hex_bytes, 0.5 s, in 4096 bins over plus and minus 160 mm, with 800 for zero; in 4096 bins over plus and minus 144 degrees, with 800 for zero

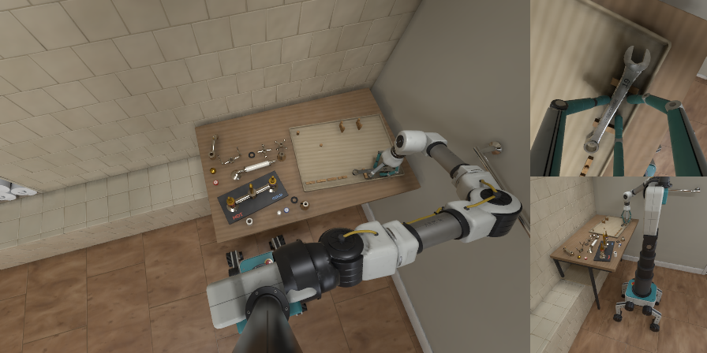R 520 1082 439, 0 100 0, 7 0 -100, 35, tips 0 -25 200, 21 12 200, -21 12 200. Base. Camera 1865, -1 93 36, 100 1 0

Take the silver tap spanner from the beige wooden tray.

80A7F07F28008007EECD0800800800800800800800800800800800800
